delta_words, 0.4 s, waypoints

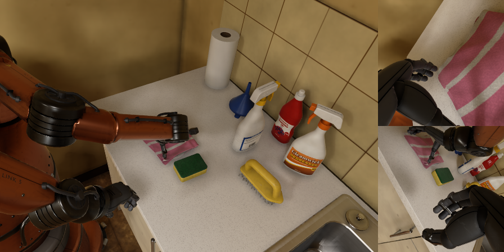R -118 627 307, 0 100 0, 65 0 76, 27, tips 13 19 105, 18 59 105, 3 59 105, -11 59 102. L -53 738 597, -7 100 0, 58 4 -81, 81, tips 13 20 99, 17 -98 99, 3 -98 100, -11 -99 97. Camera 768, 6 73 68, 100 -8 0

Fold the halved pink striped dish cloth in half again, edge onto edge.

R right 0 open 1t500499500i500501500m500501500r500500500 L left 2 down 14 near 4 tipaway 3 tipleft 2t499500499i500500500m500500500r500500500
